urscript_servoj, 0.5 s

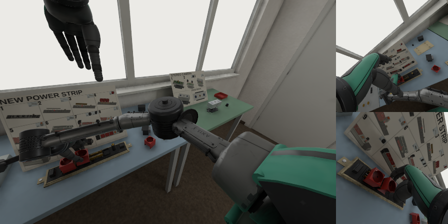R joints 93 3 -99 76 47 -85 76, 572 53 72, 0 -25 -97, 100 -4 1, 38, tips 15 20 124, 24 72 125, 6 73 125, -10 43 56, -22 41 51. L joints 113 3 -60 82 61 -112 66, 492 -73 424, 0 0 -100, -100 0 0, 96, tips 15 12 123, 21 -106 124, 4 -106 125, -13 -107 122, -28 -104 102. Torso joints 220. Base. Camera 144 -52 509, 66 -51 -55, -57 -82 9
servoj([1.6284, 0.0546, -1.7231, 1.3185, 0.8187, -1.4774, 1.3260]) # right
rq_move(155) # right
set_thumb([0.015, 0.020, 0.124]) # right
set_index([0.024, 0.072, 0.125]) # right
set_middle([0.006, 0.073, 0.125]) # right
set_ring([-0.010, 0.043, 0.056]) # right
set_little([-0.022, 0.041, 0.051]) # right
servoj([1.9669, 0.0593, -1.0430, 1.4227, 1.0606, -1.9622, 1.1508]) # left
rq_move(0) # left
set_thumb([0.015, 0.012, 0.123]) # left
set_index([0.021, -0.106, 0.124]) # left
set_middle([0.004, -0.106, 0.125]) # left
set_ring([-0.013, -0.107, 0.122]) # left
set_little([-0.028, -0.104, 0.102]) # left
set_torso([0.220])
set_base([0.000, 0.000, 0.0000])

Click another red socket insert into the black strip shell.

servoj([1.6204, 0.0393, -1.7316, 1.3021, 0.7969, -1.4710, 1.3460]) # right
rq_move(194) # right
set_thumb([0.017, 0.040, 0.119]) # right
set_index([0.023, 0.060, 0.123]) # right
set_middle([0.006, 0.064, 0.123]) # right
set_ring([-0.011, 0.042, 0.056]) # right
set_little([-0.021, 0.041, 0.052]) # right
servoj([1.9667, 0.0602, -1.0424, 1.4238, 1.0609, -1.9622, 1.1511]) # left
set_base([0.000, 0.000, -0.0003])
